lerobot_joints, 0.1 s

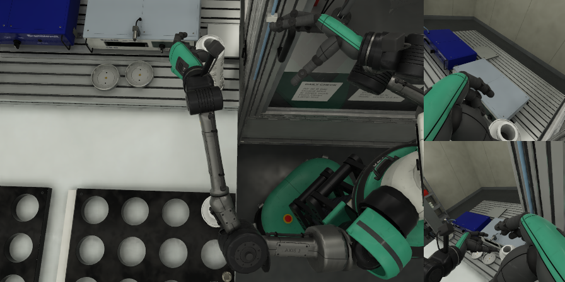R joints 98 -19 -24 92 13 -113 90, 446 122 1453, 41 73 -55, 90 -42 11, 96, tips 15 -12 123, 21 106 124, 4 106 125, -13 107 122, -28 104 102. L joints 112 51 -79 81 92 -55 71, 647 174 1297, 25 -74 -62, -95 -32 0, 51, tips 15 -2 124, 15 -92 126, 6 -43 74, -10 -40 66, -22 -39 60. Torso joints 278. Camera 300 455 2061, 18 -17 -97, -68 -73 0
{"right_j1.pos": 97.6, "right_j2.pos": -18.7, "right_j3.pos": -23.6, "right_j4.pos": 91.7, "right_j5.pos": 12.7, "right_j6.pos": -112.9, "right_j7.pos": 90.1, "right_grip.pos": 100, "right_thumb_x.pos": 14.9, "right_thumb_y.pos": -11.9, "right_thumb_z.pos": 123.1, "right_index_x.pos": 21.1, "right_index_y.pos": 105.6, "right_index_z.pos": 124.2, "right_middle_x.pos": 3.9, "right_middle_y.pos": 106.2, "right_middle_z.pos": 125.3, "right_ring_x.pos": -12.5, "right_ring_y.pos": 106.7, "right_ring_z.pos": 121.6, "right_little_x.pos": -28.1, "right_little_y.pos": 104.4, "right_little_z.pos": 102.2, "left_j1.pos": 111.9, "left_j2.pos": 50.8, "left_j3.pos": -78.9, "left_j4.pos": 81.0, "left_j5.pos": 91.7, "left_j6.pos": -55.1, "left_j7.pos": 70.5, "left_grip.pos": 53, "left_thumb_x.pos": 15.2, "left_thumb_y.pos": -1.7, "left_thumb_z.pos": 124.3, "left_index_x.pos": 14.8, "left_index_y.pos": -92.0, "left_index_z.pos": 125.7, "left_middle_x.pos": 6.4, "left_middle_y.pos": -43.2, "left_middle_z.pos": 73.9, "left_ring_x.pos": -10.0, "left_ring_y.pos": -40.1, "left_ring_z.pos": 65.7, "left_little_x.pos": -21.8, "left_little_y.pos": -39.2, "left_little_z.pos": 59.9, "t1.pos": 277.9}

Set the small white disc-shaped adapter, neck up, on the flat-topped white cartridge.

{"right_j1.pos": 97.5, "right_j2.pos": -18.7, "right_j3.pos": -23.7, "right_j4.pos": 91.8, "right_j5.pos": 12.7, "right_j6.pos": -112.9, "right_j7.pos": 90.1, "right_grip.pos": 100, "right_thumb_x.pos": 14.9, "right_thumb_y.pos": -11.9, "right_thumb_z.pos": 123.1, "right_index_x.pos": 21.1, "right_index_y.pos": 105.6, "right_index_z.pos": 124.3, "right_middle_x.pos": 3.9, "right_middle_y.pos": 106.2, "right_middle_z.pos": 125.3, "right_ring_x.pos": -12.6, "right_ring_y.pos": 106.7, "right_ring_z.pos": 121.6, "right_little_x.pos": -28.1, "right_little_y.pos": 104.3, "right_little_z.pos": 102.2, "left_j1.pos": 115.2, "left_j2.pos": 50.9, "left_j3.pos": -78.3, "left_j4.pos": 77.2, "left_j5.pos": 95.4, "left_j6.pos": -58.9, "left_j7.pos": 66.5, "left_grip.pos": 53, "left_thumb_x.pos": 14.6, "left_thumb_y.pos": -2.0, "left_thumb_z.pos": 124.2, "left_index_x.pos": 14.6, "left_index_y.pos": -91.9, "left_index_z.pos": 125.7, "left_middle_x.pos": 6.4, "left_middle_y.pos": -43.2, "left_middle_z.pos": 74.0, "left_ring_x.pos": -10.0, "left_ring_y.pos": -40.3, "left_ring_z.pos": 65.8, "left_little_x.pos": -21.5, "left_little_y.pos": -39.1, "left_little_z.pos": 60.0, "t1.pos": 278.5}
